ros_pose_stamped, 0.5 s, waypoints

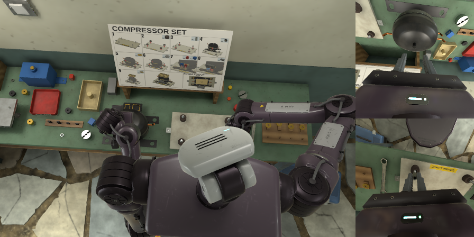R 317 -121 76, 0 1 -100, -26 97 1, 11. L 359 311 211, 41 0 -91, 0 100 0, 44. Base. Camera -20 76 1339, 32 2 -95, 6 -100 0
right_pose: {position: {x: 0.3170, y: -0.1206, z: 0.0758}, orientation: {x: -0.131, y: 0.991, z: 0.003, w: 0.000}}
right_gripper: {position: 0.0110}
left_pose: {position: {x: 0.3593, y: 0.3106, z: 0.2109}, orientation: {x: -0.001, y: 0.978, z: -0.001, w: 0.208}}
left_gripper: {position: 0.0443}
base: {forward: 0.0000, left: 0.0000, turn_left: 0.000}

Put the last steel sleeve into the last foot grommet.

right_pose: {position: {x: 0.3160, y: -0.1206, z: 0.0656}, orientation: {x: -0.131, y: 0.991, z: 0.003, w: -0.001}}
right_gripper: {position: 0.0088}
left_pose: {position: {x: 0.3590, y: 0.3102, z: 0.2112}, orientation: {x: -0.001, y: 0.978, z: -0.001, w: 0.208}}
base: {forward: 0.0002, left: 0.0000, turn_left: 0.000}
